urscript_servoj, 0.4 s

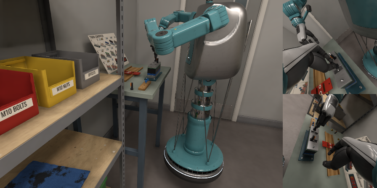R joints 113 66 -115 140 68 -45 33, 366 -166 1021, 0 1 -100, 66 75 0, 15, tips 15 26 124, 15 68 125, 6 43 74. L joints 69 31 -67 116 87 -71 -21, 352 10 1008, -3 -2 -100, 15 99 -2, 0, tips 15 -37 125, 16 -60 125, 7 -45 63. Torso joints 341. Base. Camera 294 1220 1210, 11 -92 -37, -99 -13 3
servoj([1.9656, 1.1564, -2.0081, 2.4385, 1.1815, -0.7938, 0.5762]) # right
rq_move(216) # right
set_thumb([0.015, 0.026, 0.124]) # right
set_index([0.015, 0.068, 0.125]) # right
set_middle([0.006, 0.043, 0.074]) # right
servoj([1.2061, 0.5383, -1.1761, 2.0208, 1.5201, -1.2385, -0.3599]) # left
rq_move(255) # left
set_thumb([0.015, -0.037, 0.125]) # left
set_index([0.016, -0.060, 0.125]) # left
set_middle([0.007, -0.045, 0.063]) # left
set_torso([0.341])
set_base([0.000, 0.000, 0.0000])

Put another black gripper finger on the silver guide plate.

set_thumb([0.016, 0.027, 0.124]) # right
set_middle([0.006, 0.044, 0.074]) # right
servoj([1.1983, 0.5355, -1.1830, 2.0213, 1.5124, -1.2348, -0.3726]) # left
set_thumb([0.017, -0.046, 0.122]) # left
set_index([0.017, -0.051, 0.122]) # left
set_middle([0.007, -0.045, 0.062]) # left
